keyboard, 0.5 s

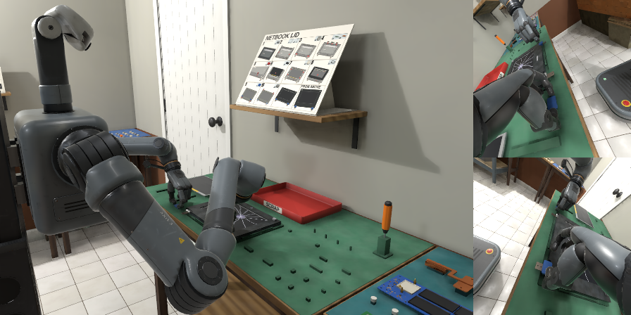R -49 469 958, -10 99 -2, -43 -3 90, 21, tips 17 20 108, 26 72 109, 6 44 75, -13 40 67. L -226 502 1211, -5 100 -8, -69 3 72, 16, tips 16 -23 108, 26 -67 110, 6 -45 64, -14 -42 57. Base. Camera 502, 0 25 97, 100 2 0

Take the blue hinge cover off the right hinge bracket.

R> r2 L> d27 r31 s13 i1 q10 l1 z7 thumb 1 4 -1 index 0 -5 -1 middle 0 1 10 ring 0 2 9
